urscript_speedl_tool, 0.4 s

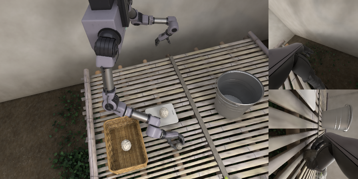R 144 1292 453, 46 67 -59, 79 0 62, 42, tips 15 18 124, 23 74 125, 5 75 126, -13 68 122, -33 69 110. L 127 1220 1395, 8 100 5, 97 -7 -23, 96, tips 15 12 123, 26 -105 124, 5 -106 125, -16 -106 122, -40 -102 103. Base. Camera 1322, -10 81 58, 99 12 0

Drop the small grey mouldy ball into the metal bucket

speedl(in_tool([-0.020, 0.002, -0.015, -0.03, 0.00, -0.03]), a=5) # right
rq_move(183) # right
set_thumb([0.000, 0.001, 0.002]) # right
set_index([-0.002, -0.004, 0.000]) # right
set_middle([0.000, -0.003, -0.001]) # right
set_ring([0.000, 0.000, 0.000]) # right
set_little([-0.001, -0.003, 0.000]) # right
speedl(in_tool([0.000, 0.000, 0.000, 0.00, 0.00, 0.00]), a=5) # left
rq_move(0) # left
set_thumb([0.000, 0.000, 0.000]) # left
set_index([0.000, 0.000, 0.000]) # left
set_middle([0.000, 0.000, 0.000]) # left
set_ring([0.000, 0.000, 0.000]) # left
set_little([0.000, 0.000, 0.000]) # left
set_base([0.000, 0.000, 0.000])
